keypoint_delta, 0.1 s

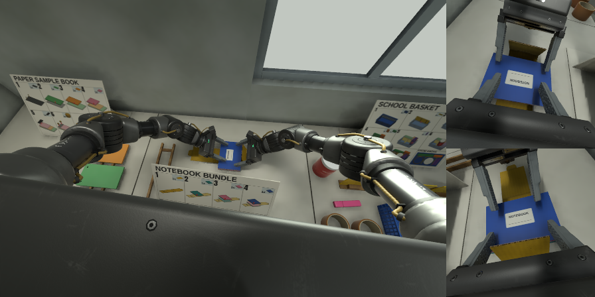R 70 781 386, -71 70 8, 11 0 99, 99. L 6 768 394, 78 62 -9, -11 0 -99, 73. Base. Head 9 62. Camera 822, 0 88 47, 100 0 0

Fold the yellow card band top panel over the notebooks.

R499503501501500499501500499 L496482501479520479484521526 B500500500
